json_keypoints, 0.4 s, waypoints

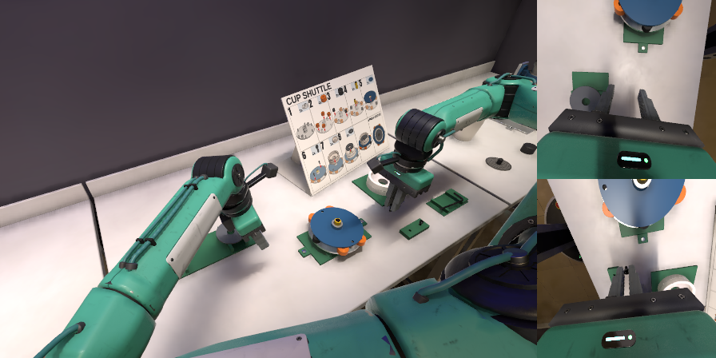R 396 -34 958, 0 -1 -100, 100 5 0, 9. L 471 299 947, -3 -35 -94, -100 9 0, 44. Base. Camera 80 485 1471, 68 -36 -64, -47 -88 0
{"right": {"points": [396.4, -33.7, 1077.6, 381.5, -35.1, 957.6, 410.6, -33.8, 957.5]}, "left": {"points": [475.2, 340.8, 1059.7, 439.2, 302.4, 947.2, 503.1, 296.4, 947.1]}, "base": [0.0, 0.0, 0.000]}

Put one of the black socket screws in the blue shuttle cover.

{"right": {"points": [479.8, 77.9, 1090.7, 466.7, 77.0, 970.7, 493.2, 78.2, 970.7]}, "left": {"points": [475.0, 340.7, 1059.9, 439.1, 302.2, 947.3, 503.0, 296.2, 947.3]}, "base": [0.0, -0.1, 0.000]}
